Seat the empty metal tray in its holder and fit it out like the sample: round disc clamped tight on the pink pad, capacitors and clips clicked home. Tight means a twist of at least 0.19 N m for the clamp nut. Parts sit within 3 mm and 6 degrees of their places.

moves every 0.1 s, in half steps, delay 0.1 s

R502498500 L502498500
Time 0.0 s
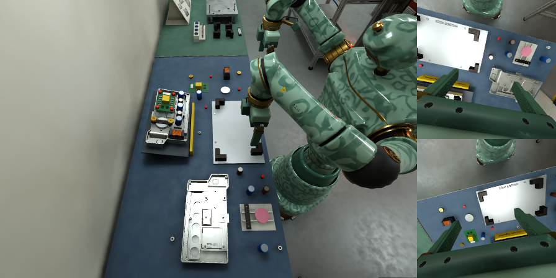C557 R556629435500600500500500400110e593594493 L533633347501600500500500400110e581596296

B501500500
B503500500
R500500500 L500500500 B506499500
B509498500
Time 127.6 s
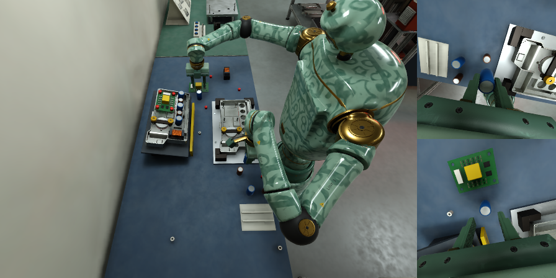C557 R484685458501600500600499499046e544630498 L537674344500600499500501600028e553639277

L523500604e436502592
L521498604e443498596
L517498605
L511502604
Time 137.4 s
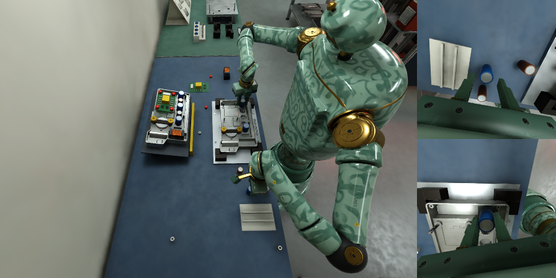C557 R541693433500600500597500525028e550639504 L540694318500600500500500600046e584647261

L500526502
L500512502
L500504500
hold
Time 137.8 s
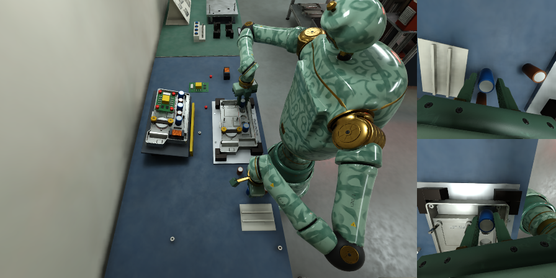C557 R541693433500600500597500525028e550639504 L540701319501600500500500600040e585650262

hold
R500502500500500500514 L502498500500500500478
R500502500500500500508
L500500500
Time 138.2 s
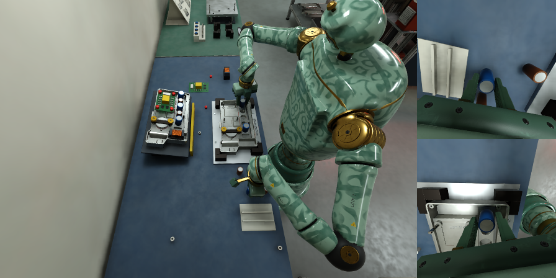C557 R541693433500600500597500525042e550639504 L540701318501600500500500600029e585650261

hold
R500494502 L500496500
R499474506 L500478500
R497456515 L500454500
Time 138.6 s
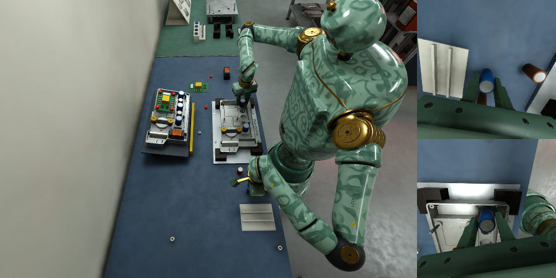C557 R541692433500600500597500525036e550639504 L540700318501600500500500600029e585650261

R488458546500504500500 L500426502
R480470579500508500503 L501408506
R479486600500512500500 L498406525
R478496604500512500503 L493416547
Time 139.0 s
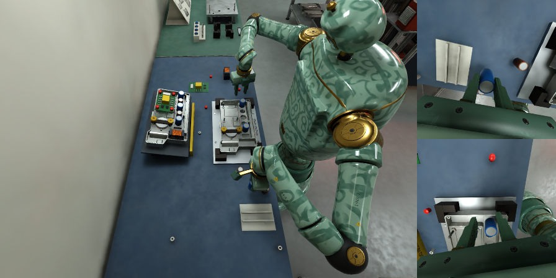C557 R538684446500600500598500521039e557633512 L540684319500600500500500600029e581643260

R476500605500510500500 L487446575
R476500605500510500500 L484476596500500500500
R476500607502512500500 L490492605
R478500606502512501503 L499498605e412506579
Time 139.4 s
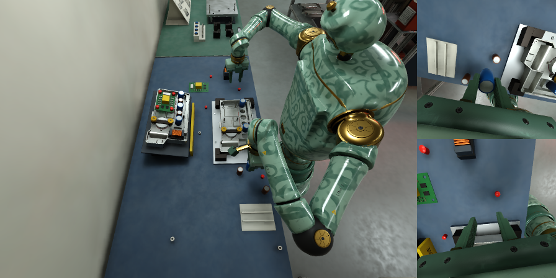C557 R533684469501600499599499513041e576629524 L537674337500600499500501600029e563640269

R478500604500512502500 L509498607e420504585
R478500606502512501500 L518498607e425498590
R478502604502510501500 L518500607e434494594
R480504595502510500500 L515500605e444496600
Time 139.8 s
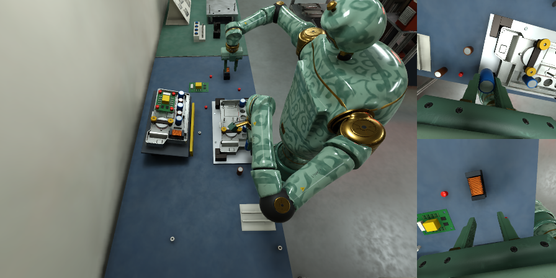C557 R528684492500600500600500504044e589627529 L540674360500600499500501600029e544639288

R485518567502508500500 L511498606e453496604
R492532535502504501503 L507500607e460498606
R499524513 L503500608e470500606
R500508502 L503500606e480500606
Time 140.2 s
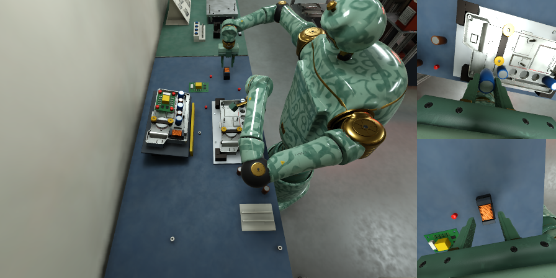C557 R525689505501600500600499499047e592627529 L541674383500600499500501600029e533637311

L503500606e490502605
L503508604e500512601
L503534588e510536582
L501558565e518558559
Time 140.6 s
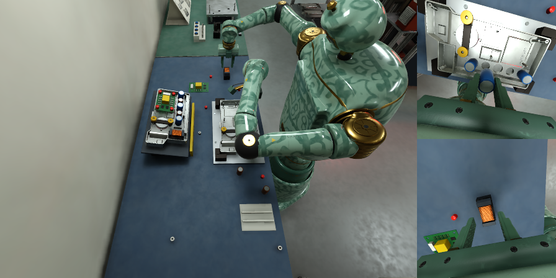C557 R525689505500600501600500499047e592627529 L542675403500600499500501600029e530637334

L501562537e520562530
L501552512e516552508
L500532502e510532500
Le504512499
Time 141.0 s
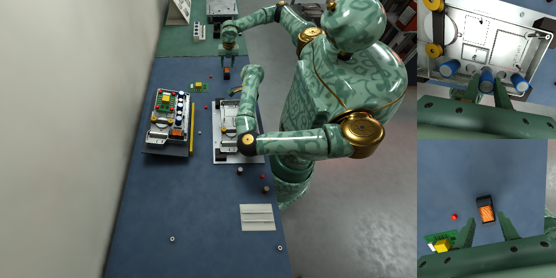C557 R525689505500600501600500499047e592627529 L542688412500600500500500600029e534649343

L502500500
hold
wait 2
L500502500
L502504500
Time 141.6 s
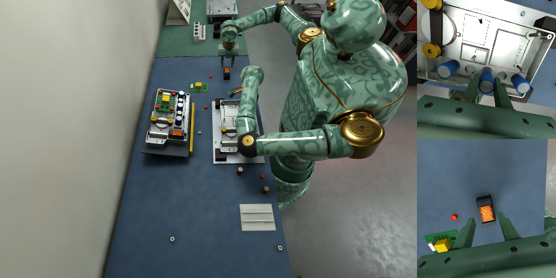C557 R525689505500600500600500499047e592627529 L542688412500600500500500600029e534650342

L501506498
L501508498
L500510500
L500510500
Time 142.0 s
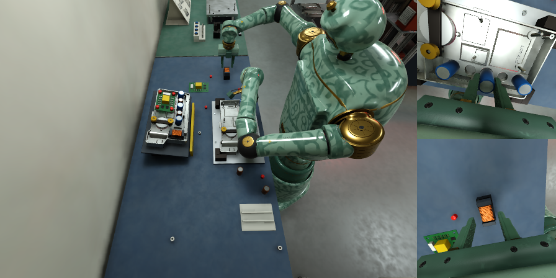C557 R525689505500600500600500499047e592627529 L542690412500600500500500600029e535652342

L502510500
L500512500
L500512500
L500512500
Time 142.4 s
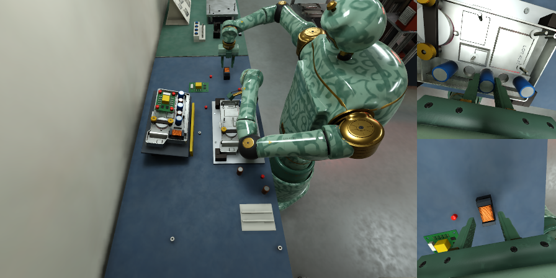C557 R525689505500600501600500499047e592627529 L542692412500600500500500600029e535653342

L500512500
L500514500
L500518500
hold
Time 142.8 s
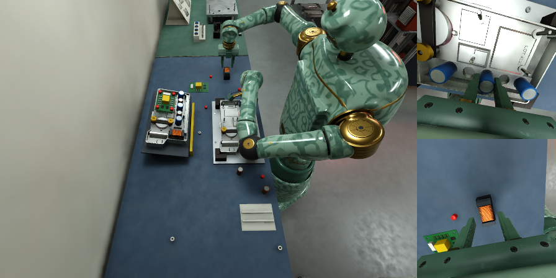C557 R526689505500600501600500499047e592627529 L542693412500600500500500600029e536655342

hold
L500508500
L500504500
L500500500
hold
